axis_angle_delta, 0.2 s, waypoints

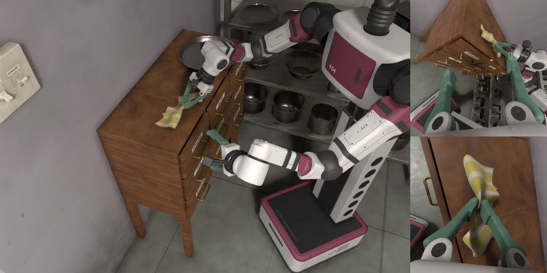R 534 -302 949, 62 -1 -79, 31 -92 25, 2. L 549 -4 1007, 15 -87 -47, -12 -49 87, 100. Camera 813 621 1818, -24 -63 -74, -92 38 -3

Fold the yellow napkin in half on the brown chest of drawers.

right position: 0.1 -0.4 1.9; rotation: 0.65 0.27 -0.71 2.8; gripper: 0.0
left position: 0.0 0.0 0.0
